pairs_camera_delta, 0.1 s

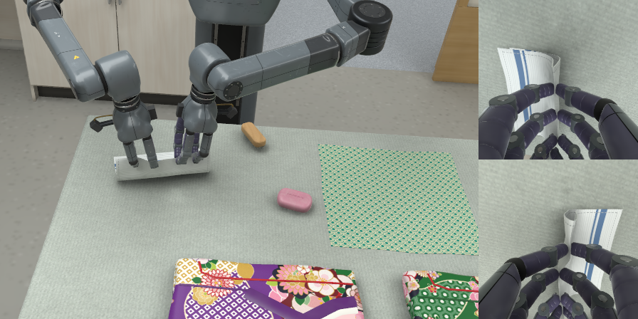R -232 6 1440, 9 72 68, -27 -64 72, 0, tips 22 6 172, 22 24 174, -22 10 178, -22 -9 178. L -127 -8 1468, -24 76 60, 26 65 -72, 0, tips 22 3 176, 22 -13 176, -22 -10 177, -22 8 177. Camera 1034, 8 -76 -65

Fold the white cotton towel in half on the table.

R: position x=+6 y=+35 z=-7 rotation rx=-0.5 ry=+0.0 rz=+0.1 thumb thumb_x=+0 thumb_y=+23 thumb_z=-17 index index_x=+0 index_y=-39 index_z=-19 middle middle_x=+0 middle_y=-53 middle_z=-38 ring ring_x=+0 ring_y=+52 ring_z=-38 | L: position x=+6 y=+35 z=-9 rotation rx=-0.4 ry=-0.1 rz=+0.0 grip=+1 thumb thumb_x=+1 thumb_y=-33 thumb_z=-23 index index_x=+0 index_y=+46 index_z=-31 middle middle_x=+0 middle_y=+51 middle_z=-36 ring ring_x=+0 ring_y=-48 ring_z=-35
